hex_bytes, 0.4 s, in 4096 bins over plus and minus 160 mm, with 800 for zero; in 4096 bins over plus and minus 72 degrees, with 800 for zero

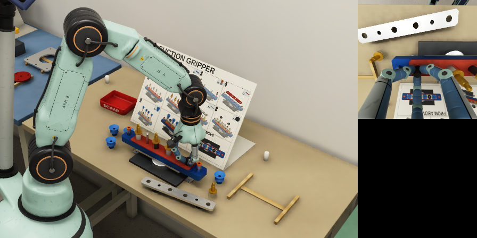R 49 1035 1248, -1 100 0, -38 0 93, 11, tips 0 -13 146, 12 7 146, -12 7 146. Base. Camera 1966, 1 58 82, 100 -2 0

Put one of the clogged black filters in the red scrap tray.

8018007BA800800800FFF800800800800800800800800800800800800
